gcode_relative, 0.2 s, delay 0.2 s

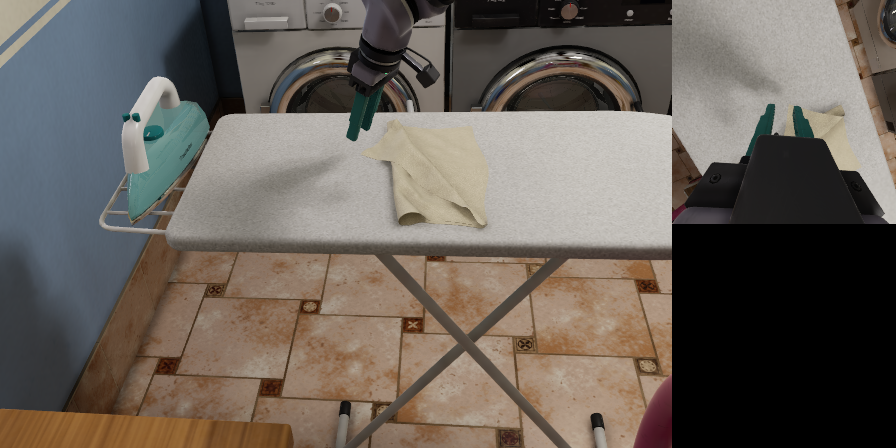R 727 608 940, 16 28 -95, 88 -48 0, 26. Camera -301 474 1554, 78 14 -62, 12 -99 -8

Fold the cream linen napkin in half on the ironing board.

G91 G1 X2.2 Y-1.2 Z-16.2 A0.0 B0.2 C-0.6 S26.2
